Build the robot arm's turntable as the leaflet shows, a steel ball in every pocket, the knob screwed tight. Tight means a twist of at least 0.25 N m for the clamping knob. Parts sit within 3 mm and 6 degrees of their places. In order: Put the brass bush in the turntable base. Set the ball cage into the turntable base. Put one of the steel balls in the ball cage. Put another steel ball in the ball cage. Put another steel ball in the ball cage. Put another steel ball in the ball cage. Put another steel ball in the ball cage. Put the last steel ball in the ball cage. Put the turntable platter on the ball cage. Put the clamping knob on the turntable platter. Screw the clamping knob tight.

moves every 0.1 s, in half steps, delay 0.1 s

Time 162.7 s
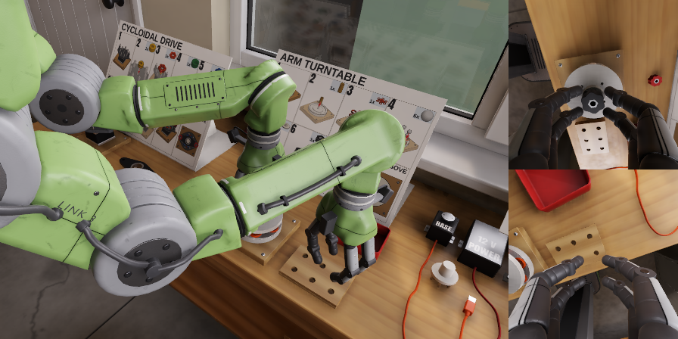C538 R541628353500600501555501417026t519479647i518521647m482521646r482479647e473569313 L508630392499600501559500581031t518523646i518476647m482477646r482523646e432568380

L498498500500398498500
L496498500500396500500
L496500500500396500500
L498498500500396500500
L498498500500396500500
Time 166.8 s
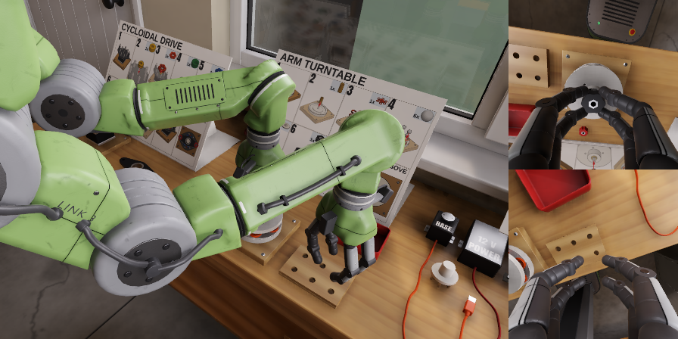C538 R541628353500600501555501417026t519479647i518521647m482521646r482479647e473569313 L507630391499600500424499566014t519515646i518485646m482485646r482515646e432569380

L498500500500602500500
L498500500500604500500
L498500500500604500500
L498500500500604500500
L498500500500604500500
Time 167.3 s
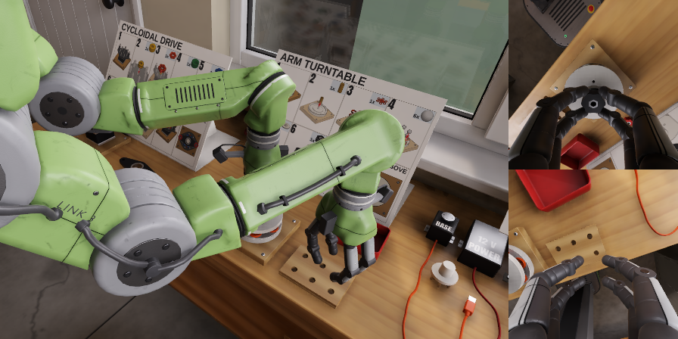C538 R540628353500600501555501417026t519479647i518521647m482521646r482479647e473569313 L507630391499600501508499600014t519515646i518485647m482485646r482515646e432568380

L498500500500604500500
L498500500500604500500
L498498500500602500500
L498500500500604500500
L498500500498604500500
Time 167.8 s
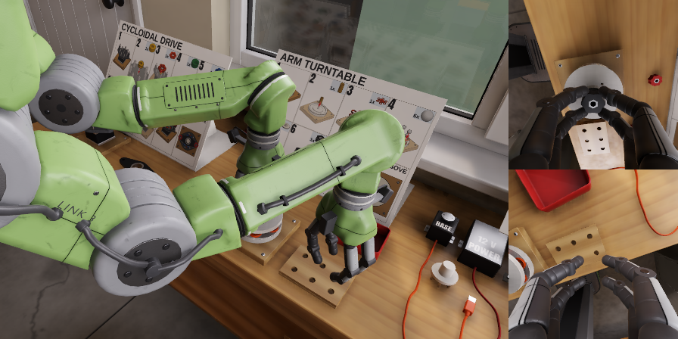C538 R541628353500600501555501417026t519479647i518521647m482521646r482479647e473569313 L508630392500600501585500553014t519515646i518485647m482485646r482515646e432567380

L498498500498604500500
L498498500500604500500
L498498500500604500500
L498498500500602500500
L498498500500604500500
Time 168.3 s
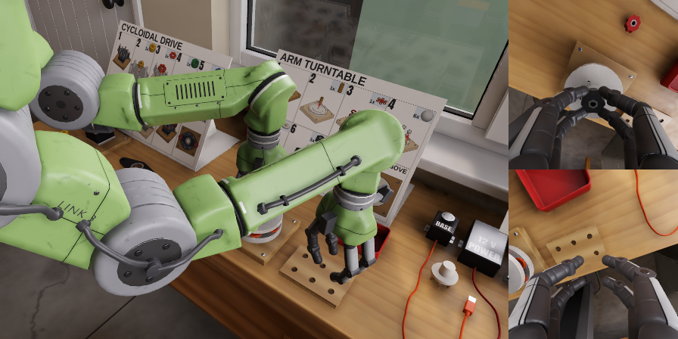C538 R541628353500600501555501417026t519479647i518521647m482521646r482479647e473569313 L508630392500600501593500463014t519515646i518485647m482485646r482515646e432565380

L498498500500604498500
L498498500498604500500
L498498500498602500500
L498498500500592500500
L498498500500576500500
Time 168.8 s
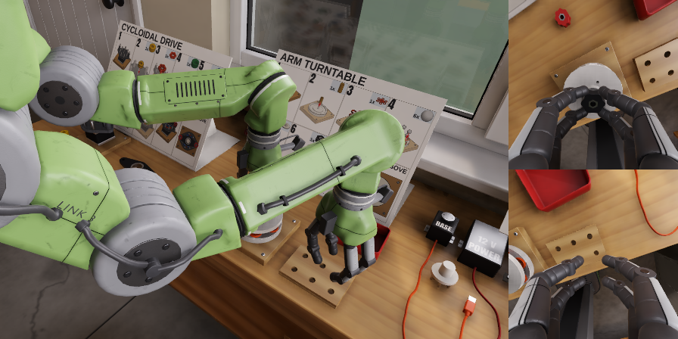C538 R541628353500600501555501417026t519479647i518521647m482521646r482479647e473569313 L508630391500600500527500404014t519515646i518485647m482485646r482515646e432564380

L498498500500556500500
L498498500500538500500
L498498500500520500500t500497499i500506498m500504499r500494498
hold
hold
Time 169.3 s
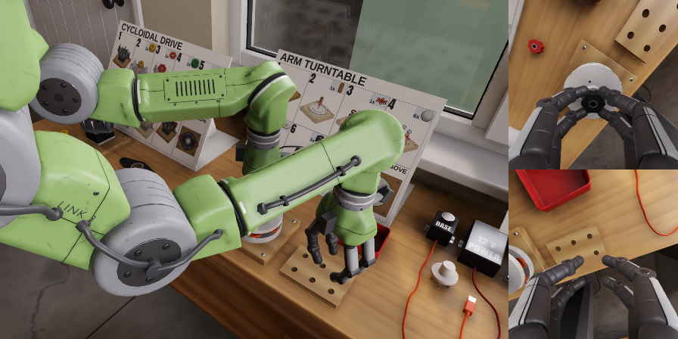C538 R541628353500600501555501417026t519479647i518521647m482521646r482479647e473569313 L508630391500600500489500401014t519515646i518485647m482485646r482515647e432563380

Lt500498499i500504498m500503499r500495498
Lt500499500i500502500m500501500r500498500
Lt500501500i500499500m500499500r500501500
Lt500501500i500499500m500499500r500501500
Lt500502500i500498500m500498500r500502500
Lt500503500i500497500m500497500r500503500
Lt500506500i500493500m500494500r500506500
Lt500506500r500506500
Lm500496500
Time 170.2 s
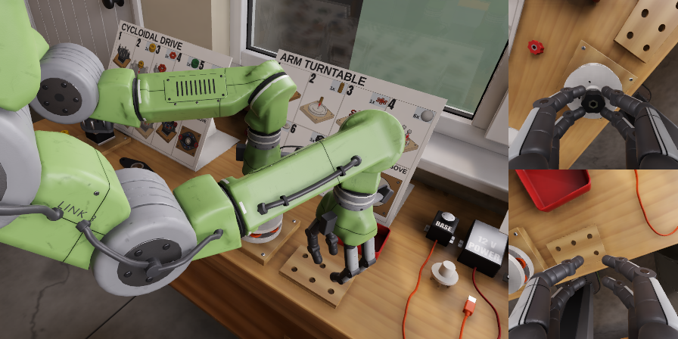C538 R541628353500600501555501417026t519479647i518521647m482521646r482479647e473569313 L508630391500600500489500401027t519521647i518479647m482479647r482521647e432563380

hold
hold
L498500500500488500500
L498500500500474498500
L498498500500454498500
L496498500500436500500
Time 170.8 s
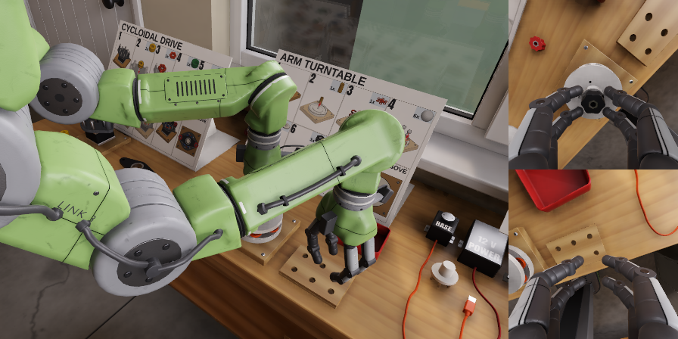C538 R541628353500600501555501417026t519479647i518521647m482521646r482479647e473569313 L509630391501600500502500400031t519523647i518477647m482477647r482523647e432564380

L496498500500416500500
L496498500500404500500
L496500500500398500500
L498500500500396500500
L498500500500396500500
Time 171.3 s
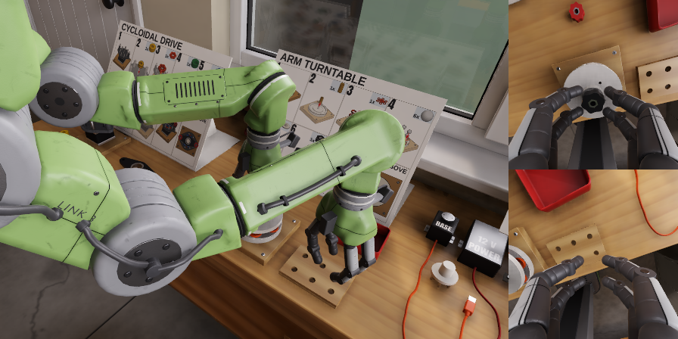C538 R541628353500600501555501417026t519479647i518521647m482521646r482479647e473569313 L508630391500600500574500432031t519523647i518477647m482477647r482523647e432565380

L498498500500396500500
L498498500502396500500
L498498502502398500500
L496500500500398498500
L496498500500396498500
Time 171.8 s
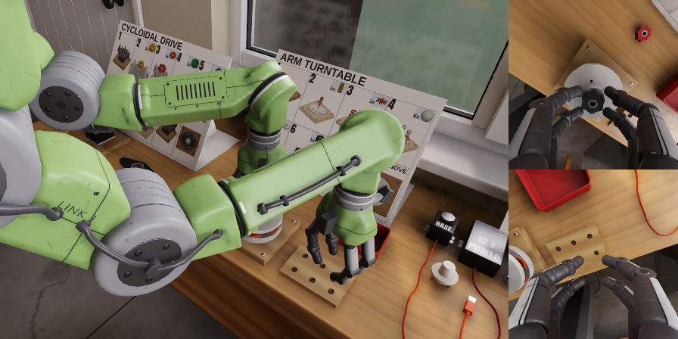C538 R541628353500600501555501417026t519479647i518521647m482521646r482479647e473569313 L508630392500600501598500519031t519523647i518477647m482477647r482523647e431567380

L498498500500396500500
L498498500500396500500
L498500500500396500500
L498500500500396500500
L498498500500396500500
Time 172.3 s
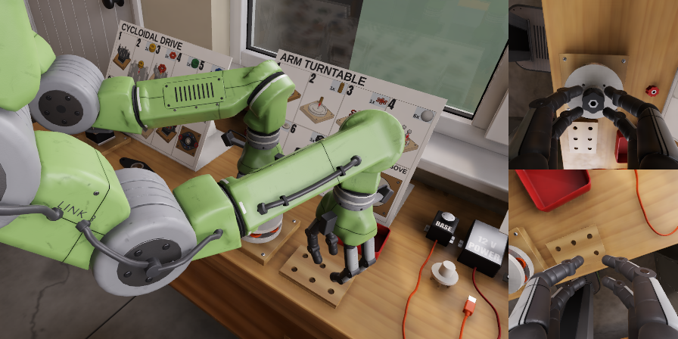C538 R541628353500600501555501417026t519479647i518521647m482521646r482479647e473569313 L508631391499600501543500591031t519523647i518477647m482477647r482523647e431568380

L496498500500398500500
L496498500500398500500
L498498500500396500500
L498498500500396500500
L498500500500398500500
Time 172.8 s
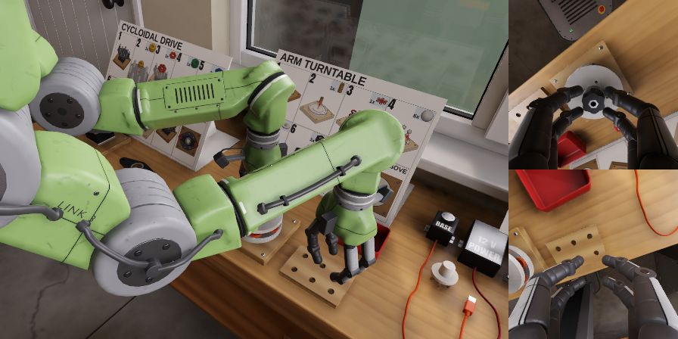C538 R541628353500600501555501417026t519479647i518521647m482521646r482479647e473569313 L507630391499600500452499588031t519523647i518477647m482477647r482523647e432569380

L498498500500398500500
L498498500500396500500
L496500502502396500500
L498498502502398500500
L498498500500410498500
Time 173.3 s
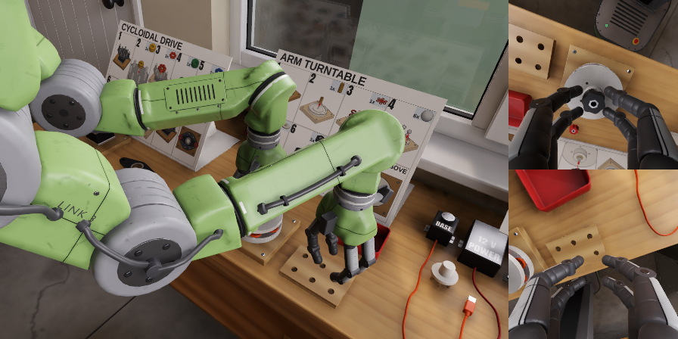C538 R541628353500600501555501417026t519479647i518521647m482521646r482479647e473569313 L508631391498600500401499514031t519523647i518477647m482477647r482523647e432570380

L498498500500424498500
L496500500500444500500
L498498500500462500500
L498498500500480500500
hold
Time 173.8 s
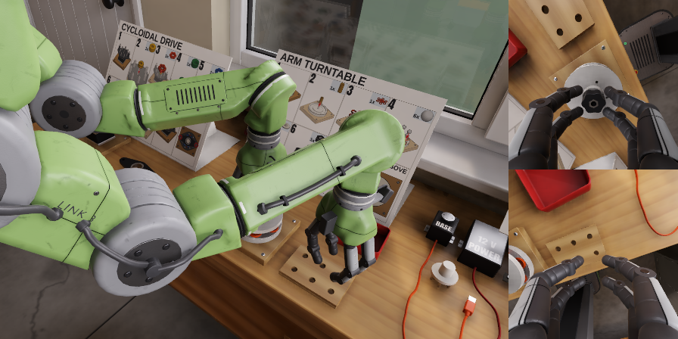C538 R541628353500600501555501417026t519479647i518521647m482521646r482479647e473569313 L508630391499600499408499461031t519523647i518477647m482477647r482523647e432570380

hold
Lt500497500i500504500m500503500r500496500
Lt500495500i500507500m500506500r500494500
Lt500495500
Lt500495500i500507500m500506500r500494500
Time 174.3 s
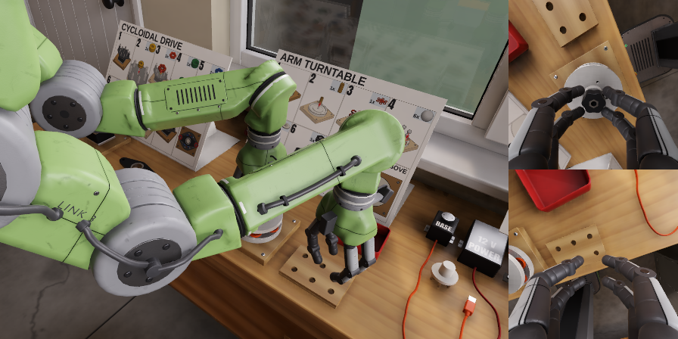C538 R541628353500600501555501417026t519479647i518521647m482521646r482479647e473569313 L508630391499600499408499460021t519519647i518482647m482481647r482519647e432570380

Lt500499500i500503499m500502499r500498499
Lt500495498i500508497m500507497r500493497
Lt500495498i500509496m500508497r500491497
Li500508497
hold
Lm500505499
hold
L496498500500502498500
L498498500500512498500
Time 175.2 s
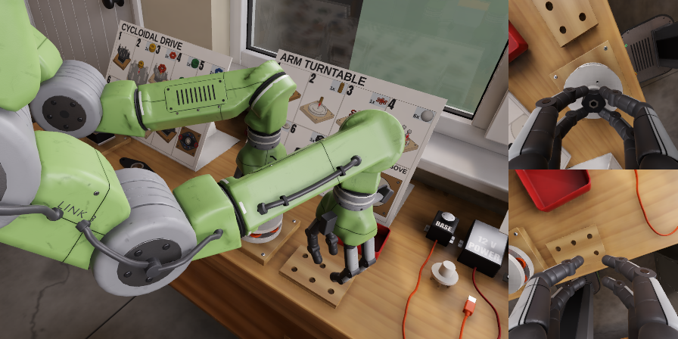C538 R541628353500600501555501417026t519479647i518521647m482521646r482479647e473569313 L508630391499600500408499460014t519516646i518485646m482486646r482515646e432570380

L498498500500526500500
L498498500500546500500
L498498500500564500500
L498498500498584500500
L498500500498596500500
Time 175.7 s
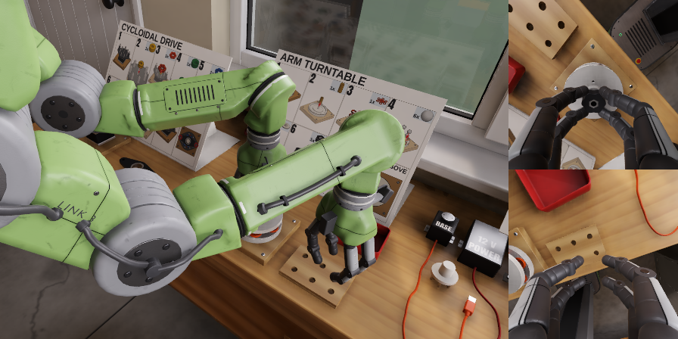C538 R541628353500600501555501417026t519479647i518521647m482521646r482479647e473569313 L508630391499600500400499506014t519516646i518486646m482486646r482516647e432570380

L498498500500602500500
L496498500500604500500
L496498500500604500500
L498500500500604500500
L498498500500604500500
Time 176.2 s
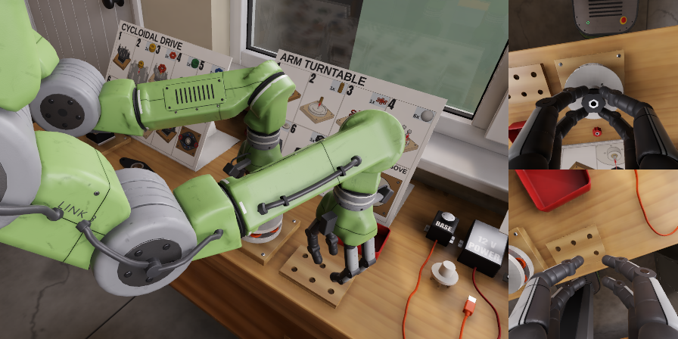C538 R541628353500600501555501417026t519479647i518521647m482521646r482479647e473569313 L508631391499600500445499584014t519515646i518485646m482486646r482515647e431569380

L498498500500604500500
L498498500500604500500
L498498500500604500500
L498498502500604500500
L498498502500604500500
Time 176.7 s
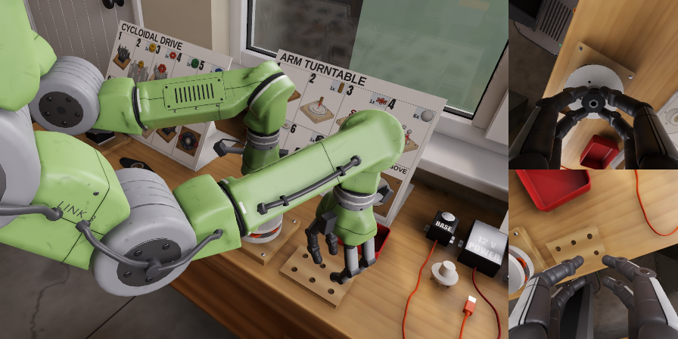C538 R541628353500600501555501417026t519479647i518521647m482521646r482479647e473569313 L508631391499600501535499594014t519515646i518485646m482486646r482515647e431568380

L498498500500602500500
L498498500500604500500m500506497
L498498500500604500500
L498498500500604500500
L498498500500602500500m500506498
